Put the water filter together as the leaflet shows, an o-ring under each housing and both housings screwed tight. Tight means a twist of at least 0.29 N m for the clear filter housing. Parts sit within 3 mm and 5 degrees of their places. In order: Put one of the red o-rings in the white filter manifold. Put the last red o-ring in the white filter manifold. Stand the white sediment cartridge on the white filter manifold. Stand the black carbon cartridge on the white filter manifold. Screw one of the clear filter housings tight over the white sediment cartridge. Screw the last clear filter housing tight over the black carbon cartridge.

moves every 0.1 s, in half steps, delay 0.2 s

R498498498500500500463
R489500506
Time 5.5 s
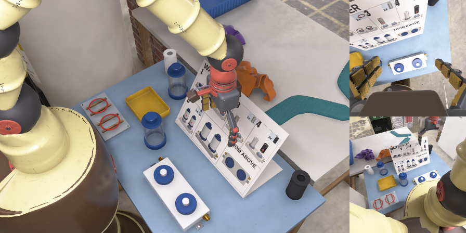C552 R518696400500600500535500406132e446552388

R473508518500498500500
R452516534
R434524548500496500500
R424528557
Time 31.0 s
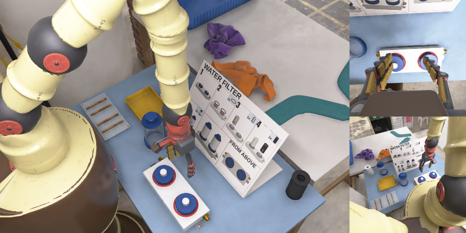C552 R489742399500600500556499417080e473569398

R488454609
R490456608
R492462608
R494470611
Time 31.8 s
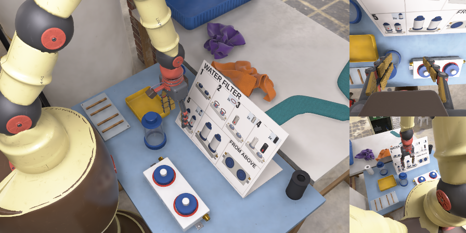C552 R485729443500600499556499417080e454561424

R492484612
R492486612
R493488614
R493494614
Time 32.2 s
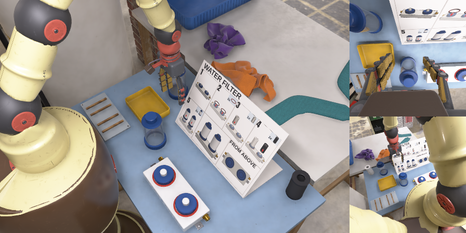C552 R483726466500600499556499417080e448563435

R493498614
R491502612502500500500
R491504612
R491506612
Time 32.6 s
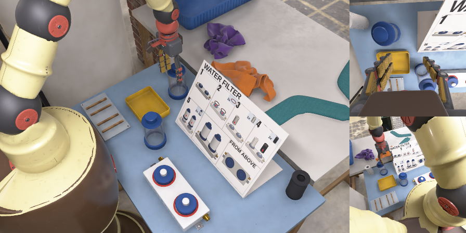C552 R481726493500600499556499417080e445569446

R492508612
R492508612
R492510610
R492514610
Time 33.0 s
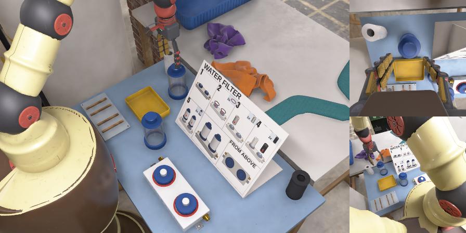C552 R480728513500600499556499417080e442579458

R491522606
R492536589
R493546567
R496544542
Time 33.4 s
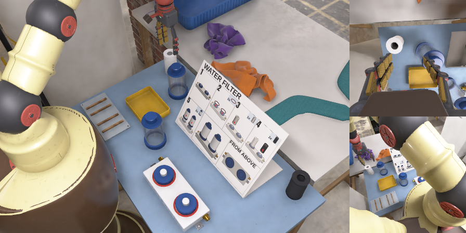C552 R478733538500600499556499417080e441593468

R499532523
R499516506
hold
hold
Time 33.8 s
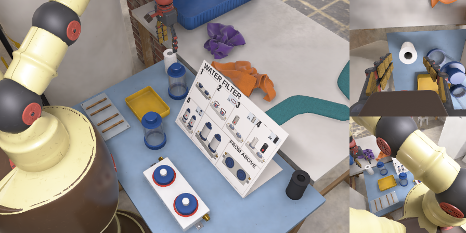C552 R477741545500600500556500417080e441602473

hold
hold
hold
hold
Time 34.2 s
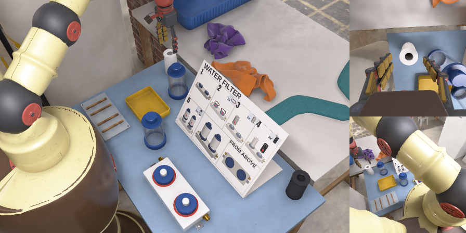C552 R477741544500600500556500417080e441602473

R501494494
hold
hold
hold
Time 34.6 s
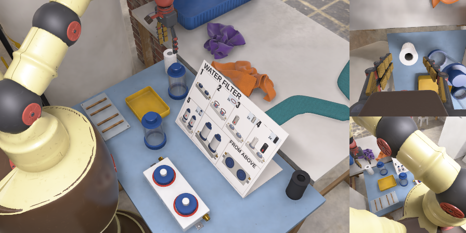C552 R478741544500600500556500417080e441601473

R497514496
R497532496
R497546495
R500544498
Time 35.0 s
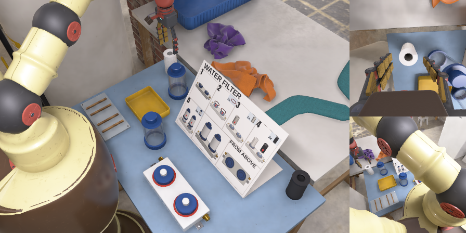C552 R477746544500600500556500417080e441604474

R499542494
R499534494
R499518496
hold
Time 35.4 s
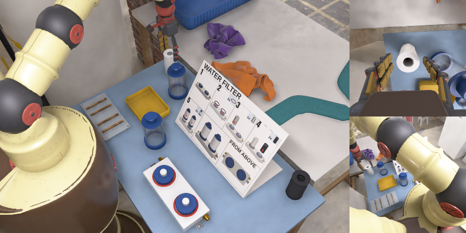C552 R477754544500600500556500417080e443610476

hold
R497494496500500500468
hold
hold
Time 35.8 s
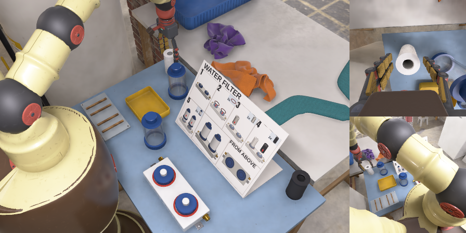C552 R477754544500600500556500417080e443611476

hold
hold
hold
hold
hold
